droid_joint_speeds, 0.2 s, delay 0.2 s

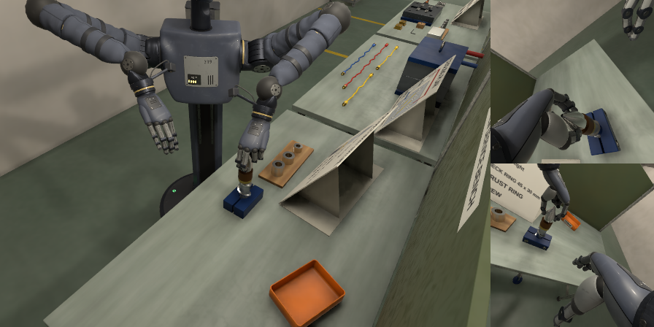R joints -40 139 53 124 94 -42 45, 461 -94 213, 0 0 -100, 81 58 0, 96, tips 15 -12 123, 21 106 124, 4 106 125, -13 107 122, -28 104 102. L joints 142 37 -144 114 94 -32 46, 532 153 179, 0 0 -100, -91 42 0, 29, tips 14 -25 124, 24 -69 125, 6 -68 125, -10 -42 56, -22 -41 52. Torso joints 655. Base. Camera 1279 80 838, -75 7 -66, 5 100 5

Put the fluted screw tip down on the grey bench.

[0.00, -0.02, 0.00, 0.00, 0.01, 0.00, -0.02, 0.00, 0.000, 0.000, 0.000, 0.000, 0.000, 0.000, 0.000, 0.000, 0.000, 0.000, 0.000, 0.000, 0.000, 0.000, 0.000, -0.53, -0.21, 0.80, -0.09, -0.24, -1.68, 1.86, 0.86, 0.000, 0.000, 0.000, 0.000, 0.000, 0.000, 0.000, 0.000, 0.000, 0.000, 0.000, 0.000, 0.000, 0.000, 0.000, -0.001, 0.000, 0.000, 0.00]
